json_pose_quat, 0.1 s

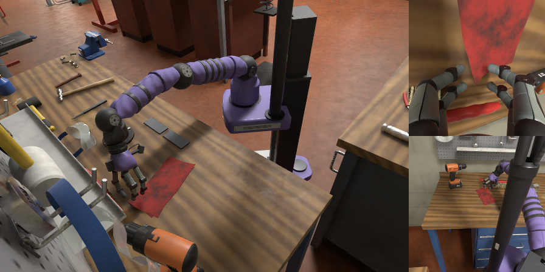R 499 602 920, -11 43 -89, -82 47 33, 37, tips 19 -27 146, 18 26 146, -18 26 146, -18 -27 146. Camera 186 1103 1618, 7 -73 -68, -99 0 -11
{"arm": {"position": [0.499, 0.602, 0.920], "rotation": [0.055, -0.463, 0.856, 0.223], "gripper": 0.037, "thumb": [0.019, -0.027, 0.146], "index": [0.018, 0.026, 0.146], "middle": [-0.018, 0.026, 0.146], "ring": [-0.018, -0.027, 0.146]}}

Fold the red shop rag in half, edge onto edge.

{"arm": {"position": [0.505, 0.597, 0.927], "rotation": [0.087, -0.459, 0.871, 0.150], "gripper": 0.036, "thumb": [0.019, -0.026, 0.146], "index": [0.018, 0.027, 0.147], "ring": [-0.018, -0.026, 0.146]}}
